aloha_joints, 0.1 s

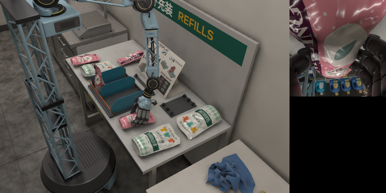R joints 25 95 -23 86 19 27 55, 314 -401 36, -51 0 -86, -19 -98 11, 55, tips 0 -44 176, 30 34 178, 0 34 178, -30 31 178. Torso joints 987. Camera -361 -1431 1301, 44 61 -66, 81 -59 0
[0.443, 1.662, -0.396, 1.506, 0.327, 0.477, 0.962, 0.36, 0.000, -0.044, 0.176, 0.030, 0.034, 0.178, 0.000, 0.034, 0.178, -0.030, 0.031, 0.178, 0.987]

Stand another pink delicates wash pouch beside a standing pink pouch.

[0.444, 1.658, -0.395, 1.510, 0.326, 0.476, 0.960, 0.28, 0.000, -0.040, 0.175, 0.030, 0.031, 0.178, 0.000, 0.027, 0.177, -0.030, 0.025, 0.177, 0.987]
